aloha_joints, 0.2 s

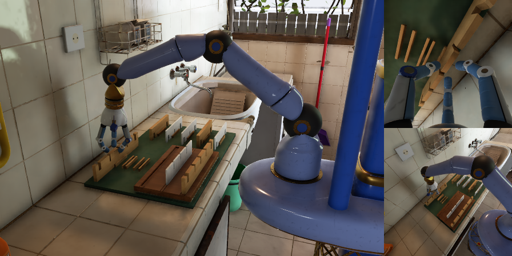R joints -2 46 15 68 -14 61 18, 655 106 73, 11 0 -99, 99 0 11, 33, tips 0 -25 146, 21 13 146, -21 12 147. Torso joints 524. Base. Camera 46 1035 592, 31 -87 -38, -94 -33 0
[-0.042, 0.799, 0.258, 1.187, -0.239, 1.071, 0.318, 0.23, 0.000, -0.025, 0.146, 0.021, 0.013, 0.146, -0.021, 0.012, 0.147, 0.524, 0.000, 0.000, 0.000]

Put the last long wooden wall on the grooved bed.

[-0.042, 0.809, 0.254, 1.212, -0.242, 1.034, 0.322, 0.18, 0.000, -0.021, 0.146, 0.017, 0.011, 0.146, -0.016, 0.009, 0.147, 0.524, 0.000, 0.000, 0.000]
